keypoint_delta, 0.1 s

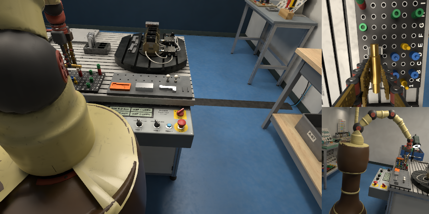R -459 513 887, 0 100 0, -2 0 -100, 21. Base. Camera 1505, 3 67 74, 100 -4 0

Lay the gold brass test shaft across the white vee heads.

R499502499500500480501500521 B500500500
